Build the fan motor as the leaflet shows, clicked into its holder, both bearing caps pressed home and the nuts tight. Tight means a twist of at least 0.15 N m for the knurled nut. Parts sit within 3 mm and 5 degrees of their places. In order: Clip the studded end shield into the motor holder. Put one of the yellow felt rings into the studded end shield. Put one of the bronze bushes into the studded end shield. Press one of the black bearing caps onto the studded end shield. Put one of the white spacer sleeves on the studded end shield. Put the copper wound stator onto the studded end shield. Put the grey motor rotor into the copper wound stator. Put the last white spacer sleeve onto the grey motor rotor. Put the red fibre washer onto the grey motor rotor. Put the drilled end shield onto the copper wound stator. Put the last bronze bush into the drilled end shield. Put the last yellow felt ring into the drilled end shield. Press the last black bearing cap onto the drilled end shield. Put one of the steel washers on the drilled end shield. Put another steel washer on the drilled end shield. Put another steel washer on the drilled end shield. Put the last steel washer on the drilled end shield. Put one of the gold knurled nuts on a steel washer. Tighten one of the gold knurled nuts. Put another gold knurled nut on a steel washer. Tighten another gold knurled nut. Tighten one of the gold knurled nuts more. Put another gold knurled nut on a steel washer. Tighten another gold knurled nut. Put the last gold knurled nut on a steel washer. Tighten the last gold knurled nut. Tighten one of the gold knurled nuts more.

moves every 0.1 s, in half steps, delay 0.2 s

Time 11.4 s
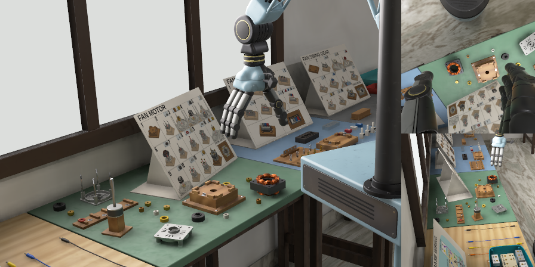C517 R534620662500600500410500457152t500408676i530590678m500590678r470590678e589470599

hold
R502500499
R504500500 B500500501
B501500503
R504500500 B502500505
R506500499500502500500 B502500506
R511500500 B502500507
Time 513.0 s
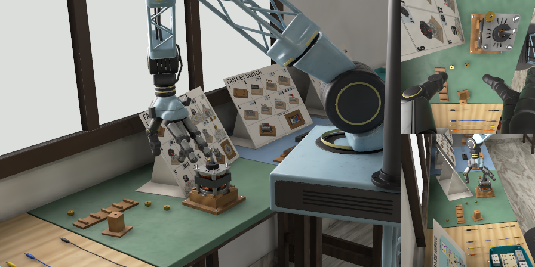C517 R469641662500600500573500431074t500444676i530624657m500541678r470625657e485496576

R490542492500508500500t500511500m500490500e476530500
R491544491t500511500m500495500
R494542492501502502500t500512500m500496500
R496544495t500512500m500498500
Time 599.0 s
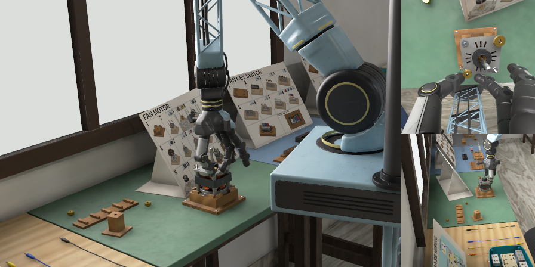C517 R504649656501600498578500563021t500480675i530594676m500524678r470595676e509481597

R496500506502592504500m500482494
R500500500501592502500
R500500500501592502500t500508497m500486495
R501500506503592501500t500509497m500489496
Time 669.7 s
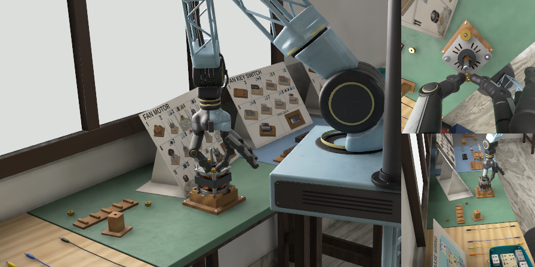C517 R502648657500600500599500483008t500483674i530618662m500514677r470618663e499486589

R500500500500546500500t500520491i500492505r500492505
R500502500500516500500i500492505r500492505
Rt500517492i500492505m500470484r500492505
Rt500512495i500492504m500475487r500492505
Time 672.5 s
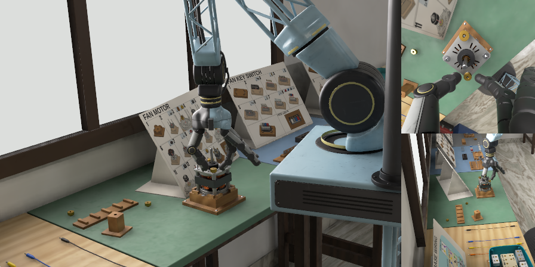C517 R502647657499600500599501511029t500473676i530621660m500525678r470624657e504483591

R500500500500474500500
hold
hold
hold
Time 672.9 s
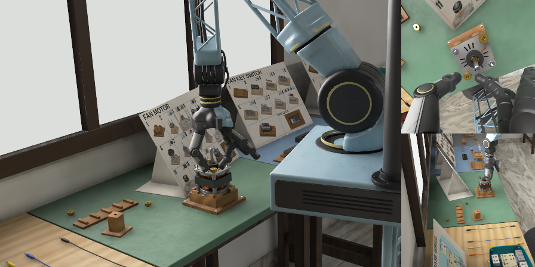C517 R502647657499600500593501537029t500473676i530621660m500525678r470624657e507481593

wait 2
R500502500
R500506500
R500508500
R500506500
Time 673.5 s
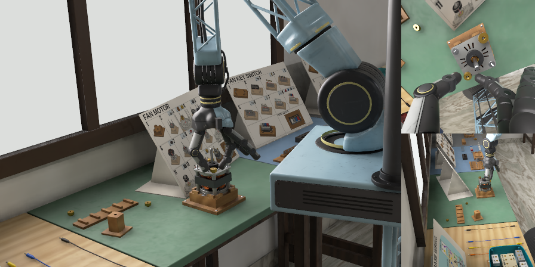C517 R502648657499600500593501536029t500473676i530621660m500525678r470624657e507482594

hold
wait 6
Rt500503500i500504497m500496500
Rt500505500m500494500
hold
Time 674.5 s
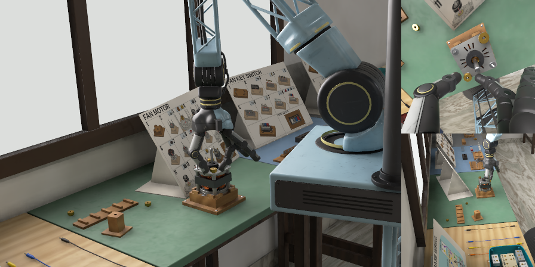C517 R502648657499600500593501536028t500473676i530622659m500525678r470624657e507482594

Rt500505500m500494500
Rt500505500m500494500
Rt500502500m500494500
Ri500499500m500496498
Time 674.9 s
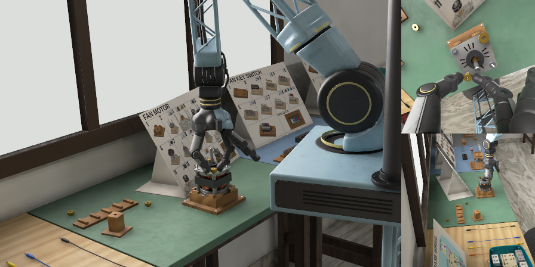C517 R502648657499600500593501536016t500479676i530625657m500518679r470624657e507482594

Rt500504498i500496504m500492496r500496504
R500502500t500508497i500493506m500488495r500493506
Ri500492506r500493506
Ri500490508r500492506
Ri500494504r500492506
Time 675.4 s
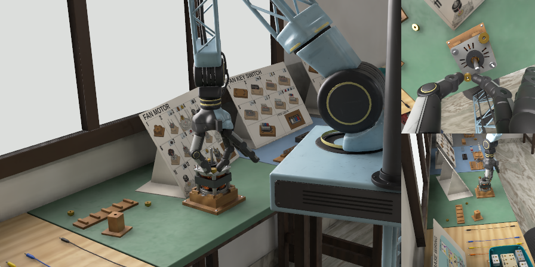C517 R502648657499600500593501536015t500479676i530616664m500517678r470619662e507482594

Ri500497502r500492506
Rr500492505
Ri500502499r500492505
Rr500492505
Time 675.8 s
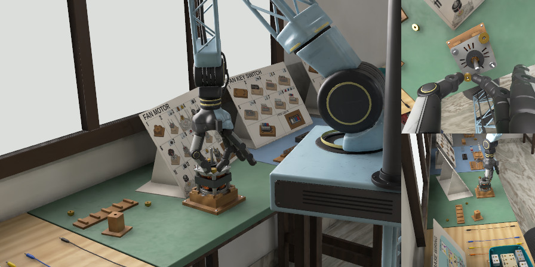C517 R502648657499600500593501536014t500479676i530606672m500517678r470609669e507482594

Rr500492504
hold
hold
Ri500499500r500496502
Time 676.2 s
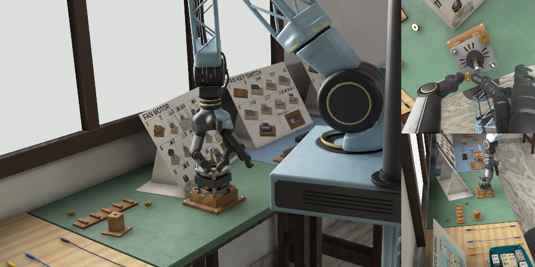C517 R502648657499600500593501536014t500479676i530608670m500517678r470599675e507482594

hold
Ri500498501
Ri500495503
Rt500512496m500482493r500501499
Rt500515494m500477490r500501499
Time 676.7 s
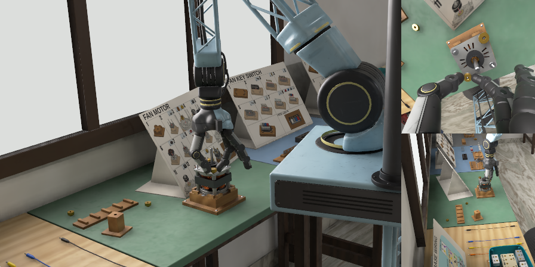C517 R502648657499600500593501536014t500479676i530605672m500517678r470595676e507482594

Ri500498501r500500499
Rt500515494m500477490r500499500
Ri500498501
hold
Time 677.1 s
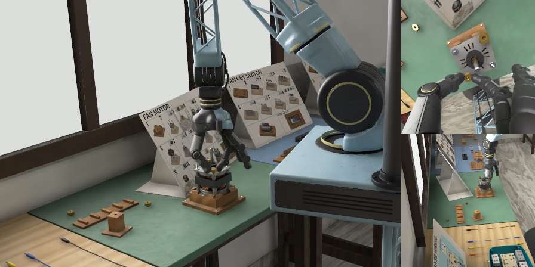C517 R502648657499600500593501536013t500480675i530600674m500516678r470595676e507482594

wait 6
Rt500521491i500499500m500468484
Rt500522490m500466482
Rt500523490i500498500m500466482
Ri500497501
Ri500496502
hold
hold
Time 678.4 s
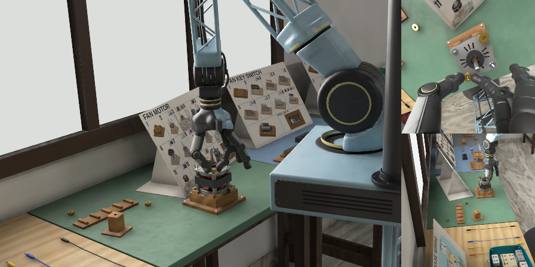C517 R502648657499600500593501536012t500481675i530596676m500516678r470595676e507482594

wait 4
R500500500500526500500
R500500500500552500500
R500500500500562500500
R499504498500558500500t500516493m500473486
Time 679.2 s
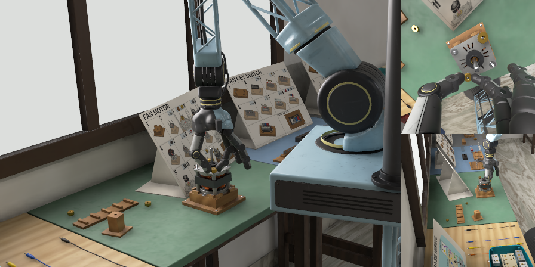C517 R502648657499600500597501523008t500483674i530595677m500514677r470595676e505483593

R497512499500536500500i500501499m500474487
Rt500512495m500474487r500501500
Rt500512494m500474486
R497512499497500499500t500513494m500474486r500500501
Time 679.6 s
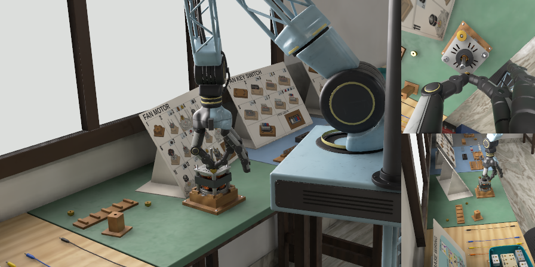C517 R503647657499600501599501490000t500490672i530595676m500508674r470595676e502484589

Rt500514494i500499500m500477487r500499501
Rt500493504i500529481m500510506r500529481
Rt500497504m500508508
R498502501t500499503m500511507
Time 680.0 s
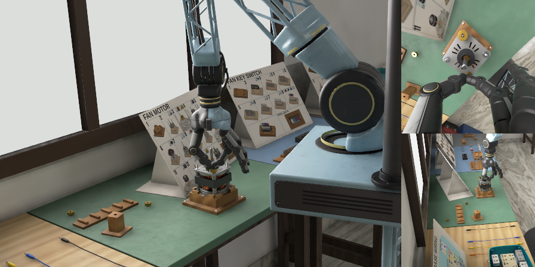C517 R502647657499600500599501490000t500487673i530596675m500502671r470597676e502484590

Rm500509504
Rt500505500
R500508500500500500500t500506500
Rt500506500m500506503
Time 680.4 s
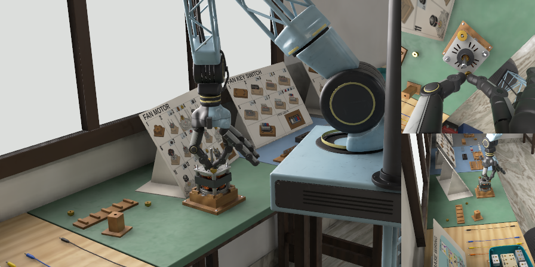C517 R502646657499600500599501490000t500484676i530624657m500508675r470625657e502484589

R500508500t500504498i500500501m500497500r500499500
R500506500t500508496i500497503m500487495r500498502
Rt500502497i500497503m500492496r500499501
Rt500491501i500499500m500504500r500501500
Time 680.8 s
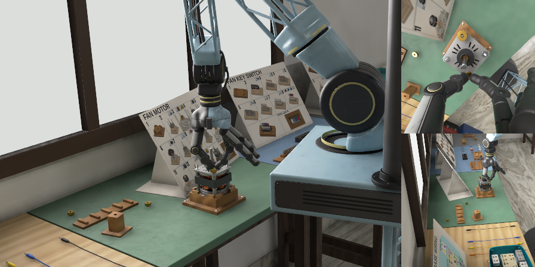C517 R502646657499600500599501490000t500491674i530624658m500512677r470624658e502484589

Rt500483502i500502498m500512502
Rt500482502m500514502r500501499
hold
Rt500494500
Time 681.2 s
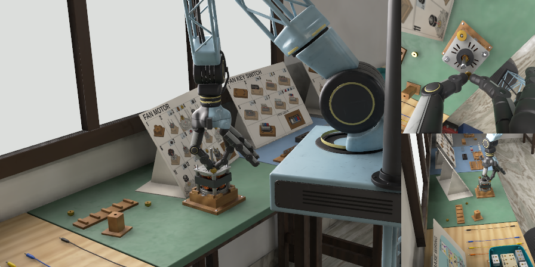C517 R502647657499600500599501490014t500481675i530623658m500518677r470624658e502484589

Rt500498500
hold
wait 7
R500494500500496500500
R500486500502490499500
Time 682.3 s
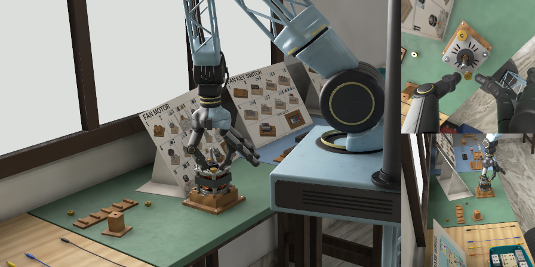C517 R502647657499600500599501490029t500473676i530624657m500525678r470625657e502484589

R500478500502486499500
R500476500500482500500
R500480500499482498500
R500484500499482498500
